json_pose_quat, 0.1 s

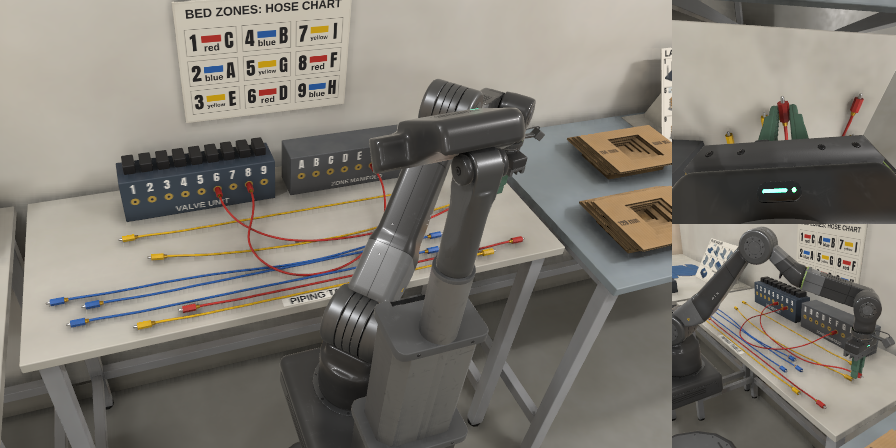R 443 -531 72, 0 0 -100, -99 -14 0, 15. Base. Camera -611 331 1006, 71 -28 -65, -33 -94 6
{"arm": {"position": [0.443, -0.531, 0.072], "rotation": [0.000, 0.756, -0.655, 0.000], "gripper": 0.015}, "base": [0.000, 0.000, 0.000]}

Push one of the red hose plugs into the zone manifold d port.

{"arm": {"position": [0.454, -0.496, 0.097], "rotation": [0.000, 0.810, -0.586, 0.000], "gripper": 0.000}}
